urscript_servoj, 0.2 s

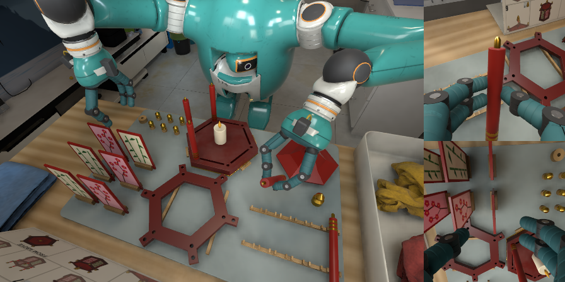R joints 126 62 -70 84 105 -105 -127, 552 -177 1020, 0 0 -100, -100 0 0, 60, tips 0 -39 145, 12 38 147, -12 38 147. L joints 92 87 -52 118 -103 56 -54, 591 207 956, 60 -33 -73, -44 -90 5, 11, tips 0 15 144, 12 -14 146, -12 -14 146. Torso joints 371. Base. Camera 848 190 1340, -62 -27 -74, -33 94 -7
servoj([2.1977, 1.0873, -1.2238, 1.4723, 1.8304, -1.8354, -2.2197]) # right
rq_move(134) # right
set_thumb([0.000, -0.039, 0.145]) # right
set_index([0.012, 0.038, 0.147]) # right
set_middle([-0.012, 0.038, 0.147]) # right
servoj([1.6049, 1.5124, -0.9066, 2.0595, -1.7989, 0.9825, -0.9389]) # left
rq_move(232) # left
set_thumb([0.000, 0.015, 0.144]) # left
set_index([0.012, -0.014, 0.146]) # left
set_middle([-0.012, -0.014, 0.146]) # left
set_torso([0.371])
set_base([0.000, 0.000, 0.0000])

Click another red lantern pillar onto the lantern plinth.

rq_move(133) # right
servoj([1.5259, 1.5776, -0.8749, 2.1237, -1.8087, 0.8039, -0.9710]) # left
rq_move(255) # left
set_thumb([0.000, -0.010, 0.132]) # left
set_index([0.012, 0.006, 0.137]) # left
set_middle([-0.012, 0.006, 0.137]) # left
